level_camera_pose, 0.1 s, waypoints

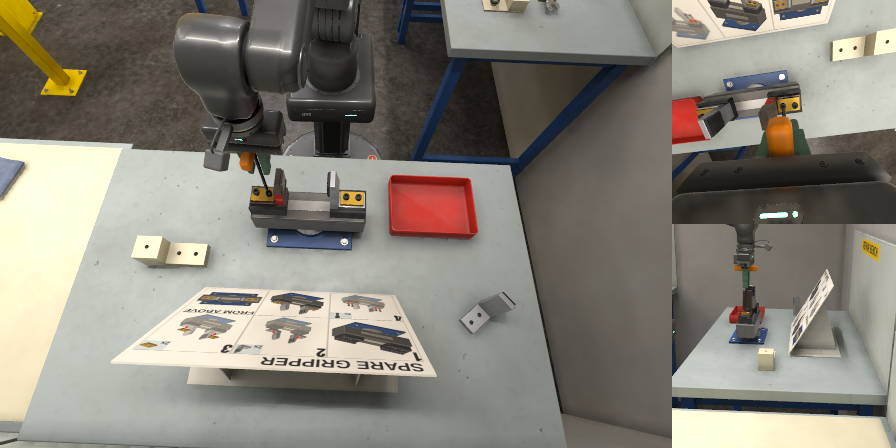R -128 483 314, 0 100 0, -100 0 9, 17. Camera 719, 2 92 39, 100 -2 0
R468621329500600500400500509017

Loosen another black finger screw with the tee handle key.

R469621328500600500444500583000
